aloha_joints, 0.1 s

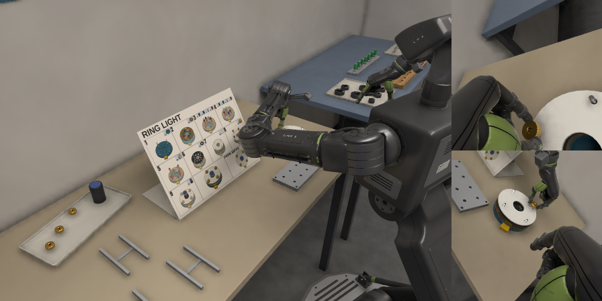R joints 89 85 -66 137 102 -68 10, 328 -231 1040, 0 2 -100, 71 71 1, 72, tips 15 -12 123, 15 105 124, 7 44 75, -10 40 67, -21 39 59. L joints 74 22 -73 83 63 -63 19, 574 0 909, 0 0 -100, -75 66 -1, 11, tips 15 -29 125, 15 -64 126, 7 -45 65, -10 -42 59, -21 -41 53. Torso joints 386. Base. Camera -370 855 1614, 71 -44 -55, -54 -84 -2
[1.293, 0.379, -1.280, 1.448, 1.092, -1.093, 0.326, 0.11, 0.015, -0.029, 0.125, 0.015, -0.064, 0.126, 0.007, -0.045, 0.065, -0.010, -0.042, 0.059, -0.021, -0.041, 0.053, 1.552, 1.487, -1.151, 2.397, 1.774, -1.191, 0.175, 0.75, 0.015, -0.012, 0.123, 0.015, 0.105, 0.124, 0.007, 0.044, 0.075, -0.010, 0.040, 0.067, -0.021, 0.039, 0.059, 0.386, 0.000, 0.000, 0.000]

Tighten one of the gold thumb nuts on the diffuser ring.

[1.293, 0.379, -1.280, 1.448, 1.092, -1.093, 0.326, 0.18, 0.016, -0.024, 0.125, 0.016, -0.068, 0.126, 0.007, -0.045, 0.068, -0.010, -0.041, 0.061, -0.021, -0.040, 0.055, 1.552, 1.487, -1.151, 2.397, 1.774, -1.191, 0.175, 0.75, 0.016, -0.012, 0.123, 0.015, 0.106, 0.124, 0.007, 0.044, 0.075, -0.010, 0.040, 0.067, -0.021, 0.039, 0.059, 0.386, 0.000, 0.000, 0.000]
